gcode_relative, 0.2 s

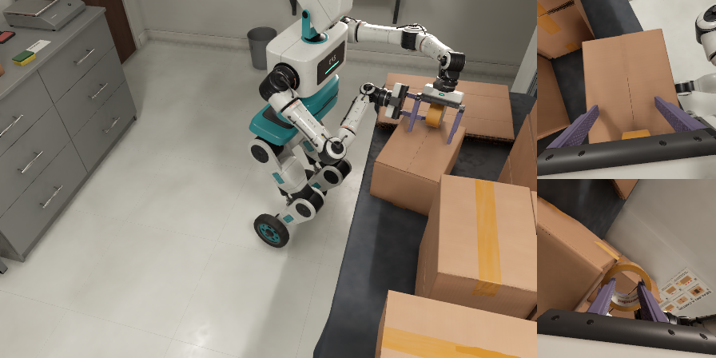R 548 56 227, 100 6 0, -3 51 86, 50. L 573 -37 199, 2 -34 -94, -100 -6 0, 128. Base. Camera 861 -1326 1248, -44 54 -71, 81 58 -6

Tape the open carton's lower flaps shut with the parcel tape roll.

T1 G91 G1 X0.0 Y0.0 Z0.0 A0.0 B0.0 C0.0 S80.3
T2 G91 G1 X12.8 Y1.1 Z3.3 A0.1 B-1.7 C0.5 S88.0
